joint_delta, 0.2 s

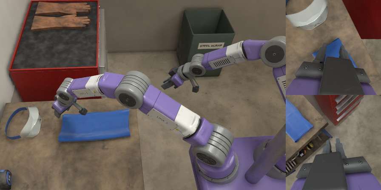R joints -37 55 6 94 -33 14 10, 448 252 1043, 29 48 -83, 85 -53 -2, 18. L joints 53 41 -13 65 6 34 -18, 355 733 996, 25 30 -92, 75 -67 -2, 44. Torso joints 318. Camera -391 485 1974, 64 -10 -76, -10 -99 5

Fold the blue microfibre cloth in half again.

R496448448556509480535500 L549493559491507526389500
